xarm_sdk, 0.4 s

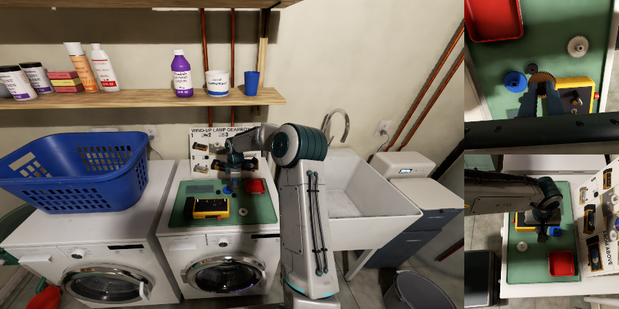R 619 76 117, 0 0 -100, -100 5 0, 12. Base. Camera 12 142 715, 82 -7 -57, -9 -100 0
arm.set_servo_cartesian([618.8, 76.5, 116.7, 179.9, 0.2, -92.7])
arm.set_gripper_position(94)
base.move(0.0, 0.0, 0.0)

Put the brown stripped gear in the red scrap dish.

arm.set_servo_cartesian([671.6, -9.5, 85.0, 180.1, 0.1, -92.7])
arm.set_gripper_position(3)
